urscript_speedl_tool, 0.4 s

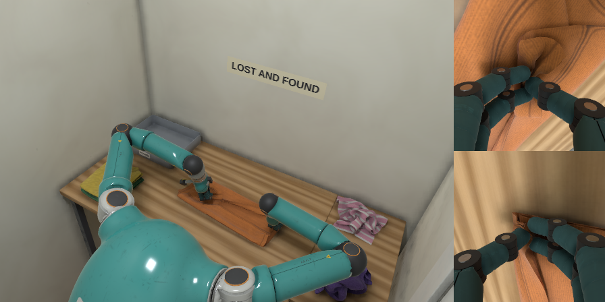R 246 1061 896, 31 85 43, -49 52 -69, 0, tips 0 -8 144, 12 7 145, -12 7 145. L -39 1048 1016, 21 93 31, 3 -32 95, 0, tips 0 5 143, 12 -7 145, -12 -3 144. Base. Camera 1885, 2 63 78, 100 -4 0

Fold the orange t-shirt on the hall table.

speedl(in_tool([0.000, 0.002, -0.010, -0.22, 0.01, 0.02]), a=5) # right
rq_move(255) # right
set_thumb([0.000, -0.028, 0.010]) # right
set_index([0.000, 0.024, 0.010]) # right
set_middle([0.000, 0.024, 0.006]) # right
speedl(in_tool([0.001, -0.013, 0.001, 0.13, 0.09, 0.00]), a=5) # left
rq_move(249) # left
set_thumb([0.000, 0.040, 0.015]) # left
set_index([0.000, -0.030, 0.011]) # left
set_middle([0.000, -0.032, 0.010]) # left
set_base([0.000, 0.000, 0.000])
